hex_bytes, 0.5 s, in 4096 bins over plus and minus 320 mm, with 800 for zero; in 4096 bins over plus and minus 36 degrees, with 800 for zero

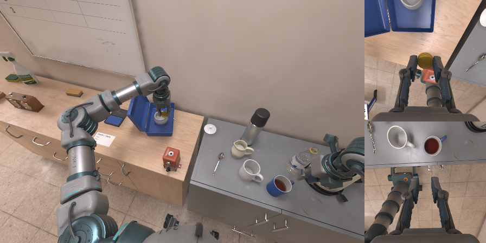R 411 549 191, 5 99 13, 95 0 -32, 23. L -89 612 529, -1 100 6, 100 1 -3, 30. Base. Head 18 52. Camera 873, 0 79 61, 100 0 0

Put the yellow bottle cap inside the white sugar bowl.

800800800800800800C1C9D674391C80F87F742BEA800800800800800
